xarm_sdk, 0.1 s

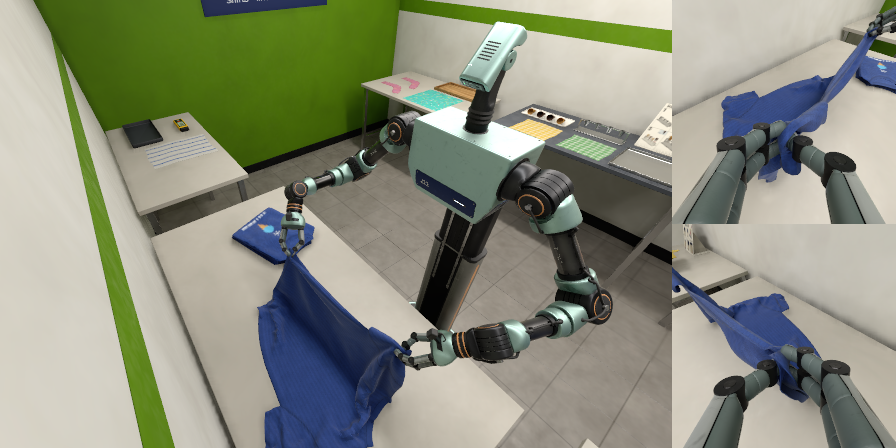R 542 -279 1077, 52 63 -58, 77 -64 0, 0, tips 0 -5 146, 12 5 148, -12 4 146. L 481 223 1077, 55 -61 -57, -74 -67 1, 0, tips 0 7 146, 12 -6 148, -12 -6 147. Base. Camera 855 438 1895, -44 -61 -67, -81 59 0
right.set_servo_cartesian([541.6, -279.2, 1076.9, -179.7, -54.7, 50.0])
right.set_gripper_position(0)
right.move_thumb(0.0, -4.5, 145.6)
right.move_index(11.5, 4.7, 147.7)
right.move_middle(-11.5, 3.8, 146.4)
left.set_servo_cartesian([480.8, 223.3, 1077.2, 179.5, -55.3, -47.3])
left.set_gripper_position(0)
left.move_thumb(0.0, 6.7, 146.3)
left.move_index(11.5, -5.6, 147.7)
left.move_middle(-11.5, -5.9, 147.3)
base.move(0.0, 0.0, 0.0)

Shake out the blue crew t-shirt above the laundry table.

right.set_servo_cartesian([531.3, -289.0, 1066.1, -179.4, -53.3, 49.9])
right.set_gripper_position(4)
right.move_thumb(0.0, 25.7, 125.1)
right.move_index(11.5, -21.2, 132.3)
right.move_middle(-11.5, -20.3, 133.0)
left.set_servo_cartesian([463.2, 212.8, 1066.0, 179.5, -53.9, -47.8])
left.move_thumb(0.0, -25.9, 125.2)
left.move_index(11.5, 19.8, 133.2)
left.move_middle(-11.5, 19.5, 132.9)
base.move(-0.1, 0.0, 0.0)
